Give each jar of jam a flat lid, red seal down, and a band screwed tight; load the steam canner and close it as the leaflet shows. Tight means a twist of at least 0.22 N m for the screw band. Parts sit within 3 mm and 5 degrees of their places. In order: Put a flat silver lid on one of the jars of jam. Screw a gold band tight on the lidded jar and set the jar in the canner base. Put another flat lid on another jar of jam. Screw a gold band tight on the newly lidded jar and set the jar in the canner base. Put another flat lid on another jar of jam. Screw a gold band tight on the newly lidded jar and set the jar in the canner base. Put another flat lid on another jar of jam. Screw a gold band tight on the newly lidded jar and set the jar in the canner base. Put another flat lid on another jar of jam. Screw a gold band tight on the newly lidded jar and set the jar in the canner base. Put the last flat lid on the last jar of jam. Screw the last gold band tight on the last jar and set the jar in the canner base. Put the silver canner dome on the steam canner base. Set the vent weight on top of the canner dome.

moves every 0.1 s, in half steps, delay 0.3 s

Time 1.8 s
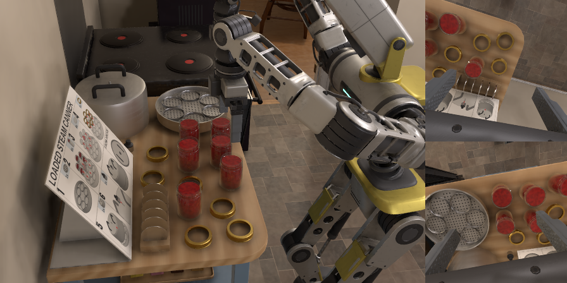C536 R516658557500600500518500402110e569602607 L515647462500600500518500402110e564619415

hold
R500496500 L500494500
R500482500e500482500 L500482500e500482500
R500464500e500464500 L500466500e500464500
R500452500e500454500 L500452500e500454500
R500446500e501454498 L500446500e501452503
R500450500e501456498 L500450500e501454503
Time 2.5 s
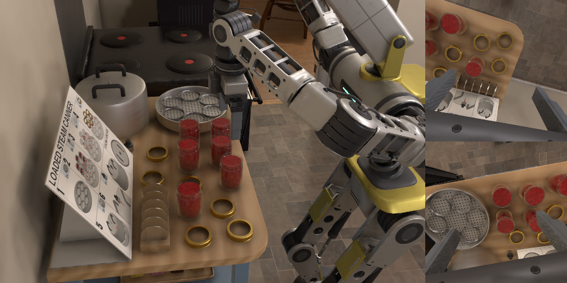C536 R516654557500600500518500402110e569598607 L515643462500600500518500402110e564615415

R500458500e500458500 L500458500e500458500
R500460500e500458500 L500460500e500460500
R500466500e499460502 L500466500e499462497
R500478500e498468503 L500480500e499472494
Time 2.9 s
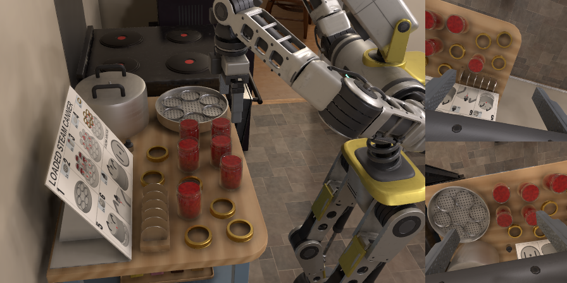C536 R516643557500600500518500402110e569589606 L515633462500600500518500402110e564605416

R500494500 L500494500
hold
hold
hold
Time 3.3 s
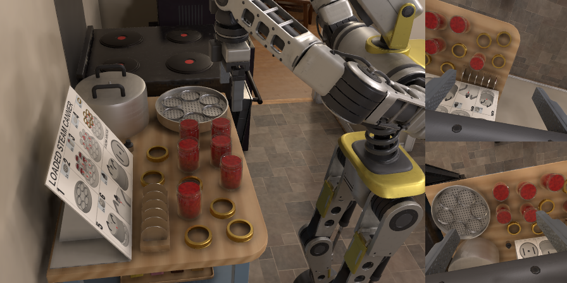C536 R516639557500600500518500402110e569582607 L515628462500600500518500402110e564599415

hold
B500500502
B500500508
B500500516
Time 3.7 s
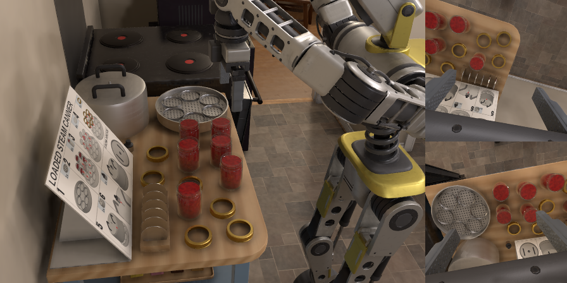C536 R516639557500600500518500402110e569583607 L515628462500600500518500402110e564599415

B500500525
B500500533
R499500497 L501500498 B500500542
B500500549
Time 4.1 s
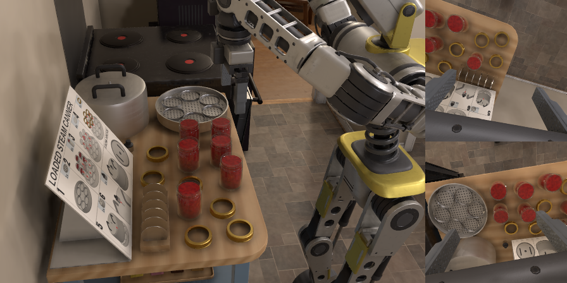C536 R514639553500600500522500402110e565583604 L517628457500600500522500402110e568599413

B500500556
L501500498 B500500562
B500500568
B500500573
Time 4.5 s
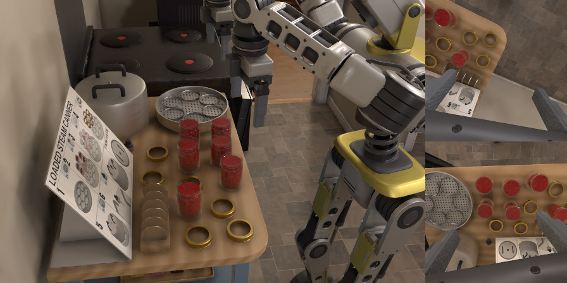C536 R509639537500600500535500406110e551582595 L526628443500600500536500407110e582599406

B500500577
B500500580
B500500582
R501500498 B500500583
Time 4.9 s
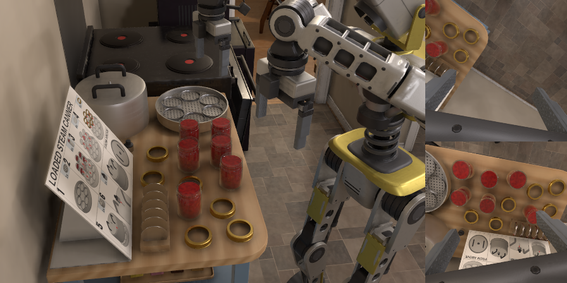C536 R505639512500600500555500416110e535582578 L542628424500600500555500416110e605599400

B500500583
B500500583
B500500582
B500500580
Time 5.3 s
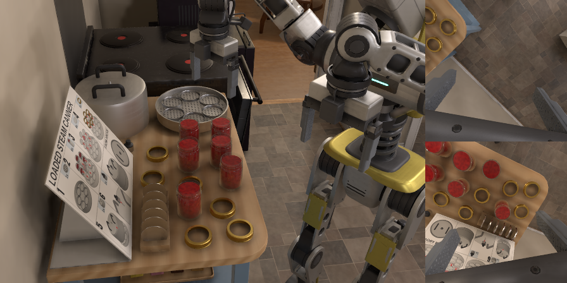C536 R508639483500600500573500432110e520582554 L565628407500600500574500432110e632599399

B500500576
B500500572
B500500567
B500500561
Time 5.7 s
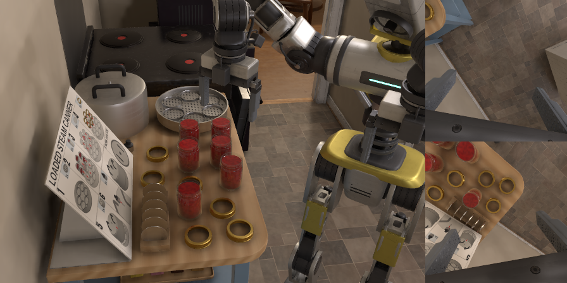C536 R517639457500600500587500451110e512582529 L591628396500600500588500452110e658599404

R499500502 B500500554
B500500548
B500500541
B500500532
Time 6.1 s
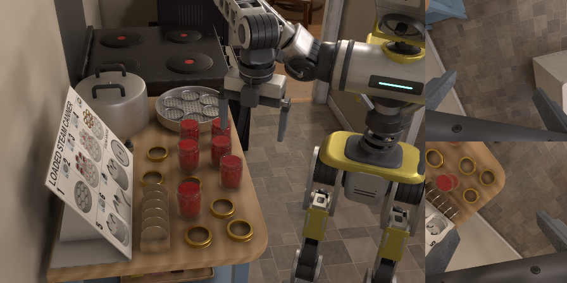C536 R529639439500600500595500468110e510582508 L612628392500600500595500469110e676599413

L498500499 B500500523
R497500501 B500500515
R496500502 L497500501 B501500507
B507500502
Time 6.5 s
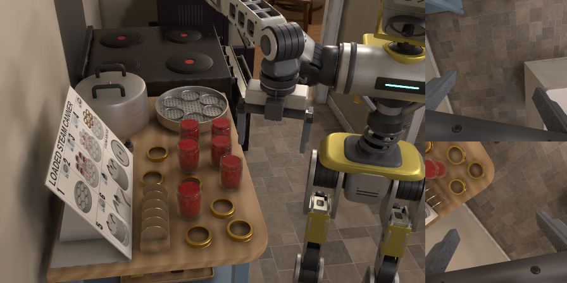C536 R536639430500600500598500478110e511582497 L624628392500600500598500478110e686599419

B520500500
B535500500
B548500500
R500502493 B556500500
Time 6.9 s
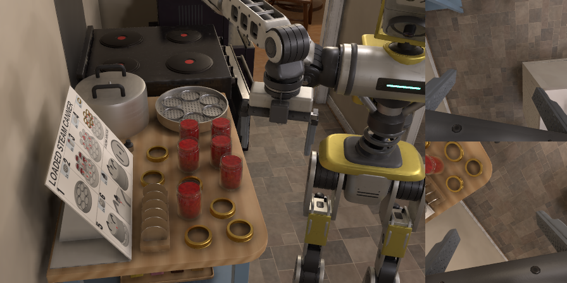C536 R536638427500600500598500479110e510583493 L625627390500600499598500480110e686599416

B560500500
B558500500
B551500500
B539500500
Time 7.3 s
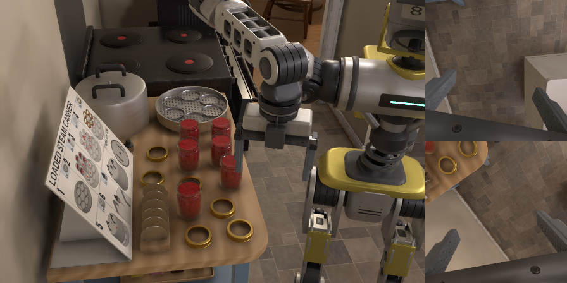C536 R531639403500600500598500479110e505583471 L620628367500600500598500480110e681599394

B525500500
B510500500
B501500495
B498500484
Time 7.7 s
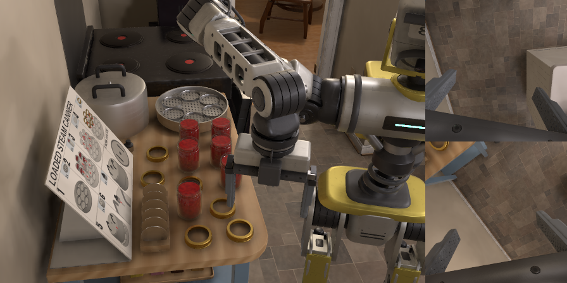C536 R527639385500600500598500479110e502582453 L616628348500600500598500480110e677599376

B499500472
R497502501 L497500498 B501500461
B501500451
L497500501 B501500441
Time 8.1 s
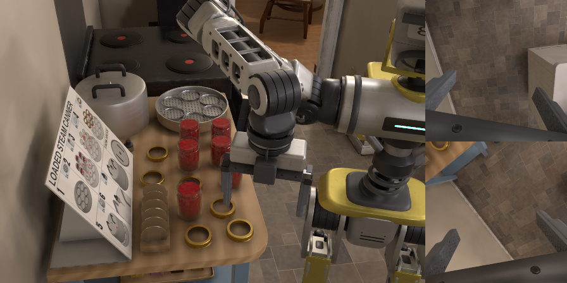C536 R524639390500600500597500475110e501582458 L611628349500600500597500475110e674599374

R499500502 B500500434
B500500428
R497500501 B500500424
B500500421
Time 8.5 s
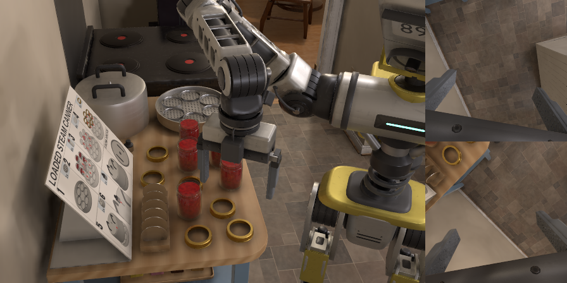C536 R513639406500600500591500459110e501583477 L591628351500600500591500459110e657599365

B500500421
B500500421
B500500424
B500500429
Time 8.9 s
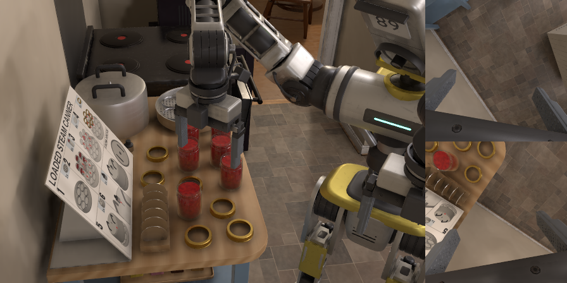C536 R501639430500600500580500439110e507583502 L565628359500600500580500440110e633599357

B500500435
B500500442
R501500498 B500500451
B500500462
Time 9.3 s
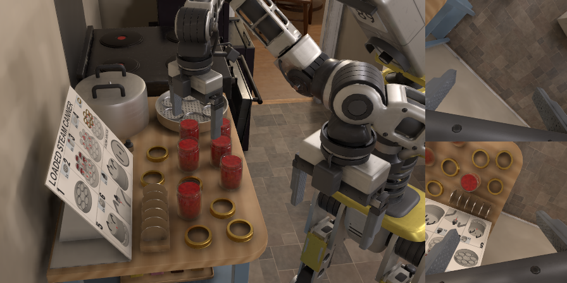C536 R496639455500600500565500424110e517583524 L544628372500600500565500424110e609599356

L501500498 B500500473
B500500484
R500500496 L502500497
hold
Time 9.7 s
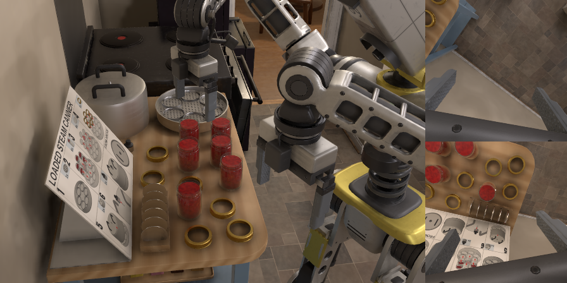C536 R496639469500600500555500417110e525583535 L533628381500600500555500417110e596599357

L501500498
hold
hold
R491508518499502502473 L498516508502498501484e504498498
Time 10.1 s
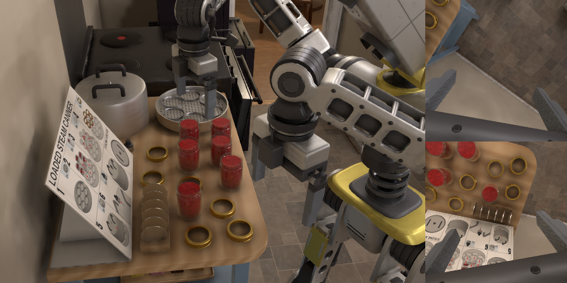C536 R496639469500600500554500416110e526583535 L532628381500600500555500416110e595599357

R479518539498506503500 L494536517508492502500e509502494
R461532568490520508500 L488558530523478505500e513522480
R447540590484534514500 L486572538538464507500
R443542597478544517500 L487572541548458506500
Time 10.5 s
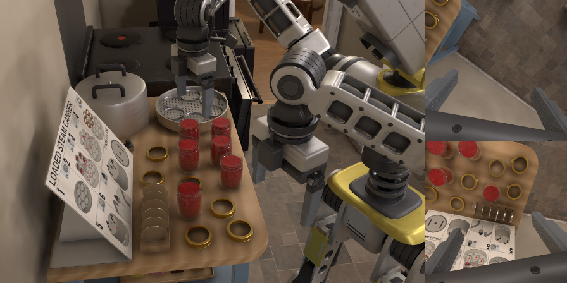C536 R494641473499600499553500415083e526585539 L532631383499600502557502418094e596599356

R444542595475548518500 L488562539551456505500
R454536575477540514500 L488544530543462503500
R467526550482528510500e497642543 L492530521532474498500
R475518534489522507500e473658509 L494522513524484499500
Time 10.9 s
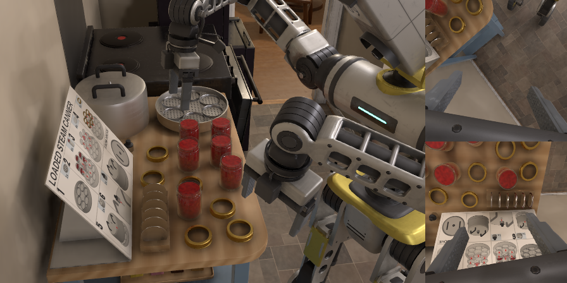C536 R483649493485598486526490404083e530605560 L529646391490594532577528442094e600611348

R479518530490520505500e468670480 L495522511522486499500e507534488
R478518531490520505500e481642470 L494520513520484498500e511534490
R480520537488520504500e499602476 L496522514521484496500
R468524544477532507500e521594485 L495528520532478494500
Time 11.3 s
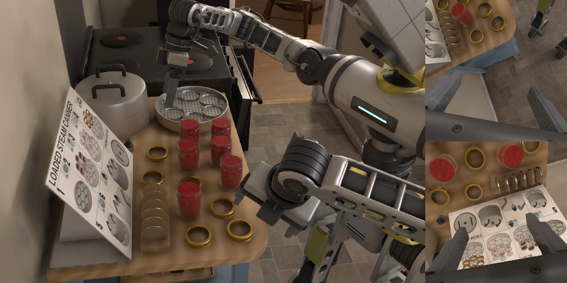C536 R477654501476595478510480403083e526639563 L528651395485586548585537461094e603618345

R452540555461550509500e547604492 L491548530551470489500
R448554546463552508500e549588493 L488558535564464483500
R455560517477540503500 L487558537567466478500
R469554478495530497500 L488552530560472478500
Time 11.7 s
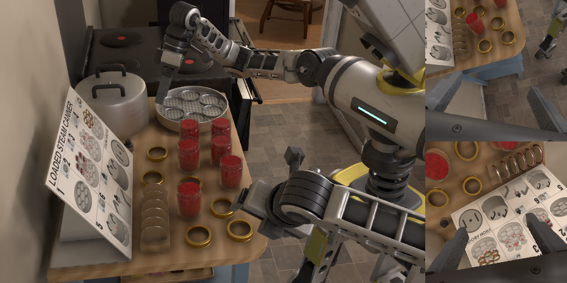C536 R470660510465588468488462408083e530662559 L526659399479573565591538486094e606627342

R486542449507530488500 L490542524551480482500
R498532435515532483500e456452494 L493536519544486482500
R503528434517532484500e445458475 L493534519538490484500
R505522430516530486500e440478456 L494532517531492488500
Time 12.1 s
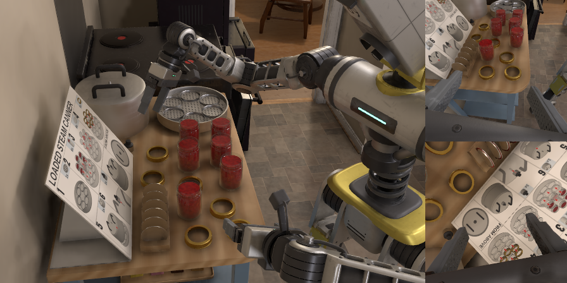C536 R463671508460587471464456418083e532666558 L524669406472543586596522520094e609644342

R509518428515530488500e437500434 L497530517524494491500
R510516426513528489500e440516414 L496530514521496492500
R509518424515528491500e446520404 L497526512516498493500
R510518419515528491500e448492412 L496522510508498495500
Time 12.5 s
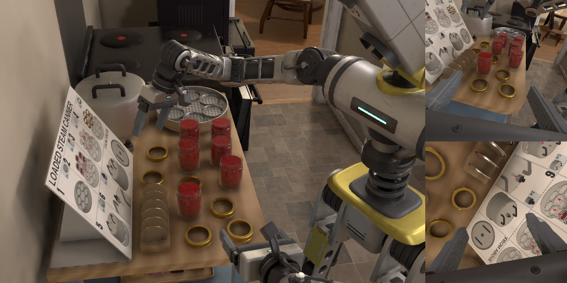C536 R464676493465593491442471424083e519661549 L523676410470524592595506529094e609655345

R511518417516530493500e449458426 L498518508504498498500
R512518418518532494500e450440429 L498514508
R512520416518532494500e453436415 L499510506
R513520410520534494500e462438397 L499508502
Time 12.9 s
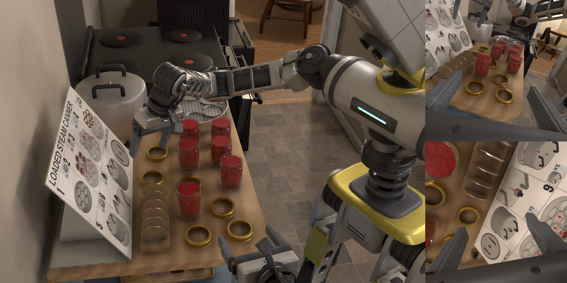C536 R466680476471595509425483436083e507659531 L522681412470518594595500531094e609659347

R517522396524538496500e473438368 L500504500
R518526389527542498500e491446347
R515532406525538501500e508464353
R512538427522534502500e524480369
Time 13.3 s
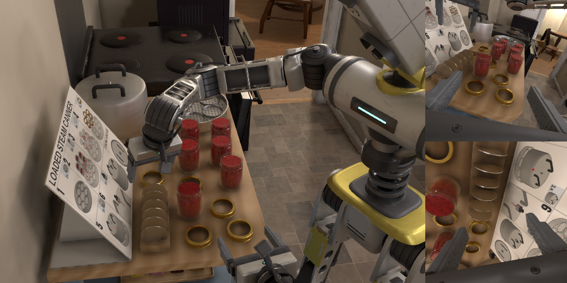C536 R469684456481593530410495456083e499646508 L522683413469517594595500531094e608660347

R510546441520530503500e536490376
R507560458517524503500e541500398
R503574476512516503500e540518419
R500566493508510502500
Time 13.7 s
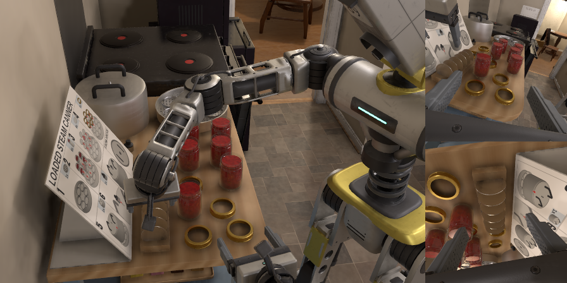C536 R471692439491586551402501481083e503640478 L522683413469518594595500531094e608660347

R501548503
R500532504
R500520504
R499510502
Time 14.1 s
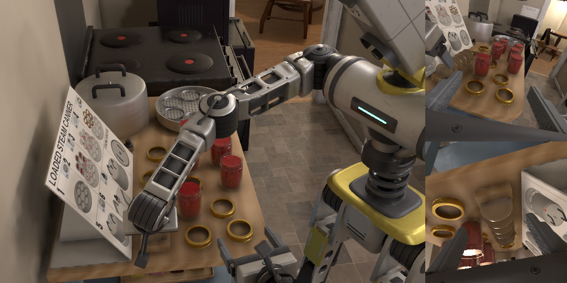C536 R472705436494582557400500490083e510644466 L522683413469517594595500531094e608660347

hold
hold
hold
R499512509500502500500
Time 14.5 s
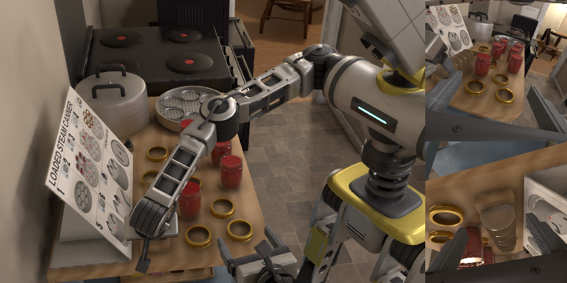C536 R472707437494582557401500490083e510646466 L522683413469517594595500531094e608660347

R497526517
R495536523
R497538524
R498532522500502500500
R497526520
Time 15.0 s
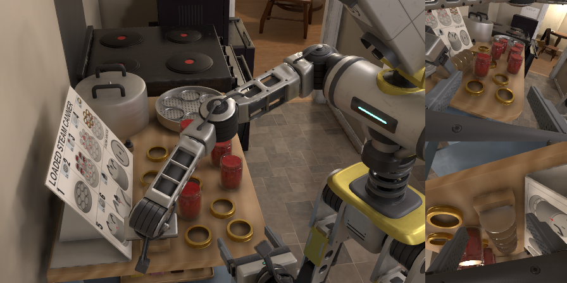C536 R471711439494582557400500491083e509648469 L522683413469517594595500531094e608660347

R497518512
R498512508
hold
hold
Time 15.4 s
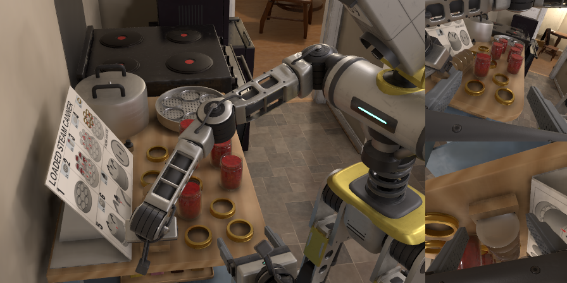C536 R471717444495582557400500492083e508651472 L522683413469517594595500531094e608660347

R500500500500500500477
hold
hold
hold
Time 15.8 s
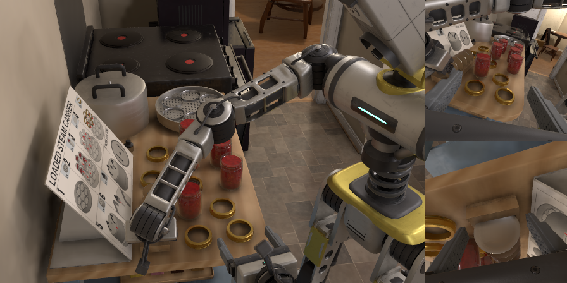C536 R470718444495582557400500491077e508651472 L522683413469517594595500531094e608660347

R500500500500500500496
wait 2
R500478500
R502452501499500497500
R502422508496498495500
R505406515490498489500
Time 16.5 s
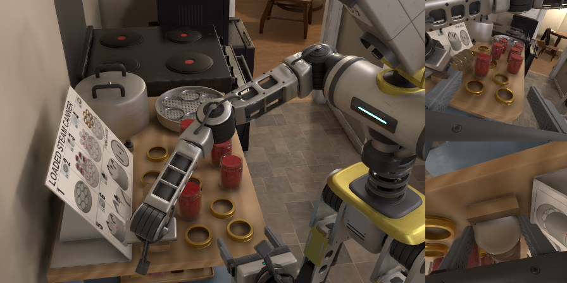C536 R470717444495582557400500491063e508650473 L522683413469517594595500531094e608660347

R507414519480494479500e466436566
R514436520469490467500e472436577
R518452525455486458500
R520458533444482454500
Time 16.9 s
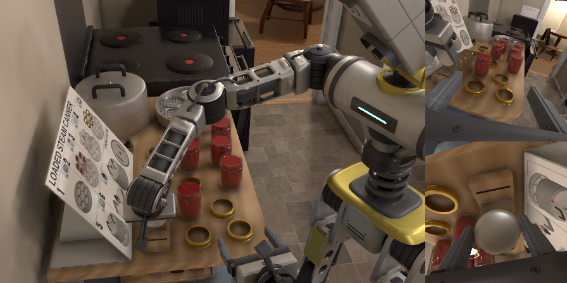C536 R471700447500587550401507488063e501639484 L522683413470517594595500531094e608660347

R523468547437480454500
R526476558433478457500
R528488569430478462500
R528496573427480467500
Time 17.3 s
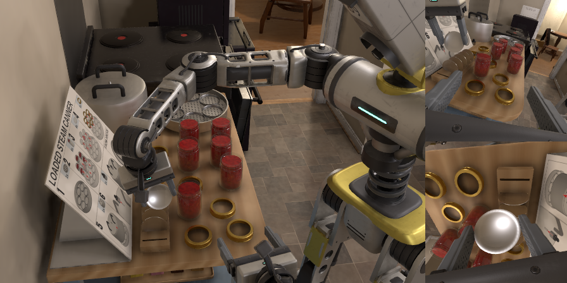C536 R476690454524596516409528469063e498634508 L522683413469517594595500531094e608660347

R526506568423482472500
R523516559423484476500
R518526551431488483500
R513530543444492489500
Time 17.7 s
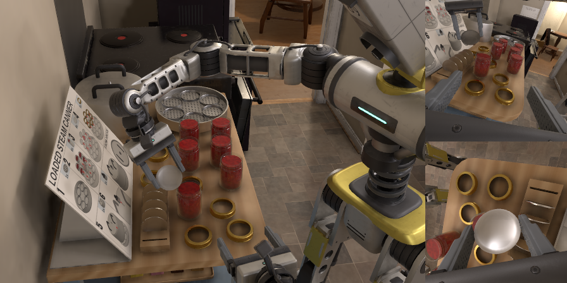C536 R482689468547584472423523441063e505640536 L522683413469517594595500531094e608660347

R508530533464494494500
R506530525480498497500
R504524517
R504516509
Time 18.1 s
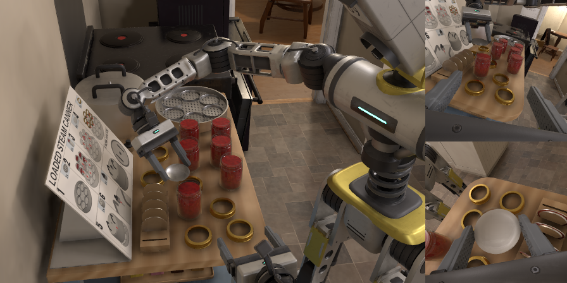C536 R485695477556562445429503430063e512645547 L522683413469518594595500531094e608660347

R502506504
R501502503500498500500
hold
R500500500500500500500
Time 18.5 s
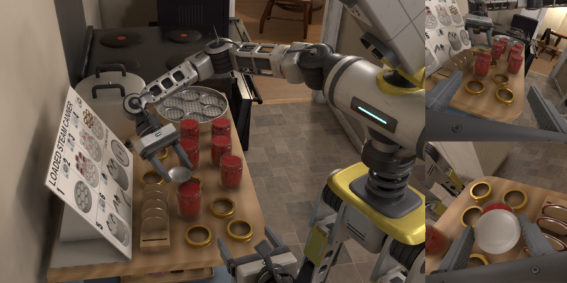C536 R486698480557560443429501430063e513646549 L522683413469517594595500531094e608660347

R501500498
hold
R502502497
R513504487
R526506473
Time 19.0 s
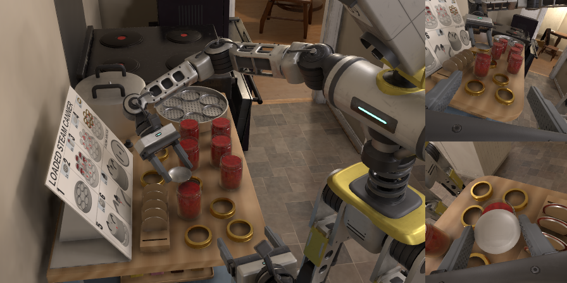C536 R486698480557560443429500429063e513646549 L522683413469517594595500531094e608660347

R530508469
R526508473
R515510483
R507510493
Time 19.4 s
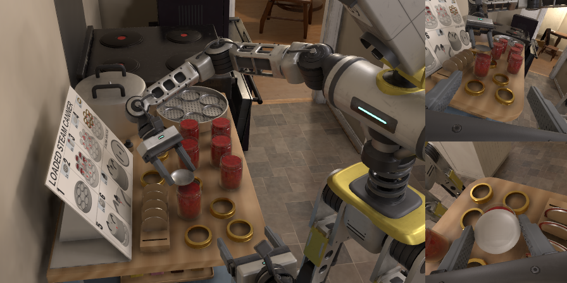C536 R489699476557560444429501429063e513646549 L522683413469517594595500531094e608660347

R502508497
hold
hold
hold
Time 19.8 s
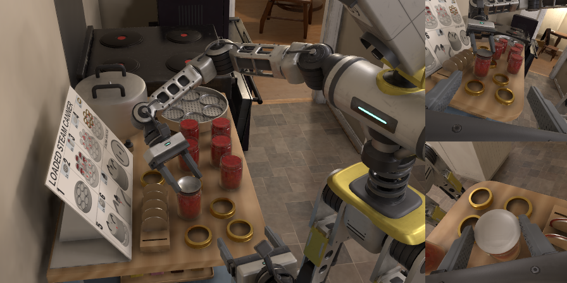C536 R492701473557560443429501429063e513647549 L522683413469517594595500531094e608660347

R500500500500500500514
R500500500500500500513
hold
hold
R495490504
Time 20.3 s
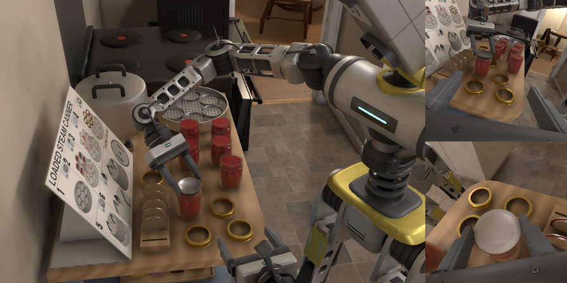C536 R492702473557560443429501429077e513647549 L522683413469517594595500531094e608660347

R489474510
R489466507502500501512
R493470493505500503500
R502486473514502511500
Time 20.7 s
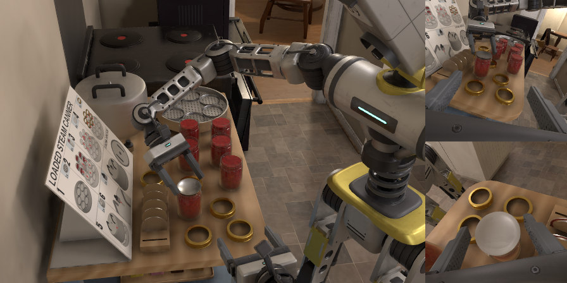C536 R491700473557560443429501429076e513646549 L522683413469517594595500531094e608660347

R514510455530506523500
R523528444544510532500
R525534440550512537500
R521536438549512542500
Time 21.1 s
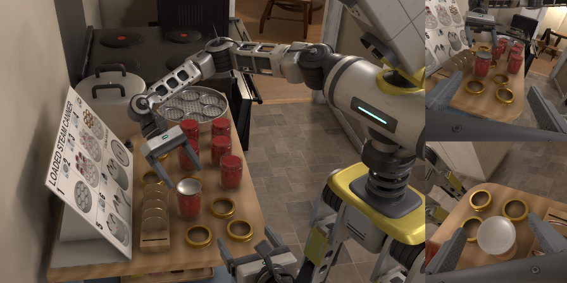C536 R491696470552567448428502430088e512644548 L522683413469518594595500531094e608660347

R518536440548512541500e460498424
R514534450541514539500
R508532467535512535500
R504532482527510528500
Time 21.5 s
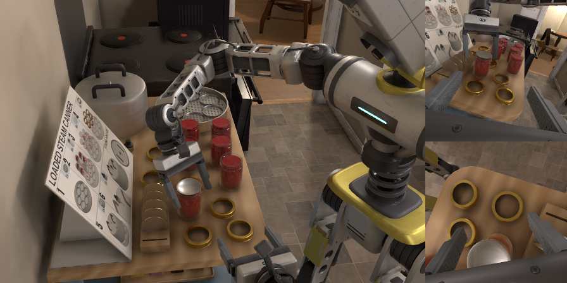C536 R496703457527593474422505438088e505644536 L522683413469518594595500531094e608660347

R501530491519508519500
R500526496510504511500
R501520498504502505500
R500512500502500501500
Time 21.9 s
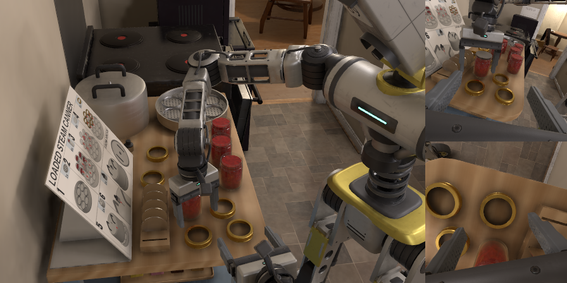C536 R497710451503600496416500445088e501645523 L522683413469517594595500531094e608660347

hold
hold
hold
R500514500
